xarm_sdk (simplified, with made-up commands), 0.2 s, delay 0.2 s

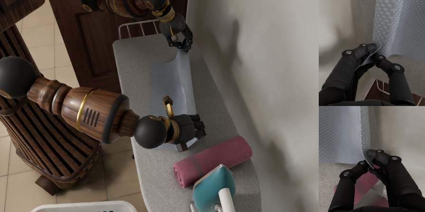R 756 82 1014, 24 68 -70, 63 44 64, 0, tips 0 -8 146, 23 -1 145, 0 9 148, -23 -2 145. L 549 391 1016, 39 28 -88, -72 -50 -48, 0, tips 0 7 145, 23 1 145, 0 -9 148, -23 2 145. Camera 885 -338 1719, -31 50 -81, 85 53 0
right.set_servo_cartesian([755.7, 81.9, 1014.5, 137.3, -18.6, 141.5])
right.set_gripper_position(0)
right.move_thumb(0.0, -8.3, 146.1)
right.move_index(23.0, -1.0, 145.1)
right.move_middle(0.0, 8.7, 148.4)
right.move_ring(-23.0, -1.9, 144.5)
left.set_servo_cartesian([549.2, 391.0, 1016.0, -151.4, 0.2, -55.2])
left.set_gripper_position(0)
left.move_thumb(0.0, 6.9, 144.9)
left.move_index(23.0, 0.5, 145.2)
left.move_middle(0.0, -9.2, 148.0)
left.move_ring(-23.0, 1.7, 145.5)

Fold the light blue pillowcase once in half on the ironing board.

right.set_servo_cartesian([755.6, 81.5, 1014.5, 137.3, -18.6, 141.5])
right.set_gripper_position(1)
right.move_thumb(0.0, 2.7, 141.2)
right.move_index(23.0, -1.0, 144.9)
right.move_middle(0.0, -1.4, 144.6)
left.set_servo_cartesian([548.9, 391.3, 1016.2, -151.4, 0.2, -55.1])
left.move_thumb(0.0, 0.5, 142.1)
left.move_index(23.0, 1.3, 144.3)
left.move_middle(0.0, -0.5, 144.7)
left.move_ring(-23.0, 2.8, 144.4)
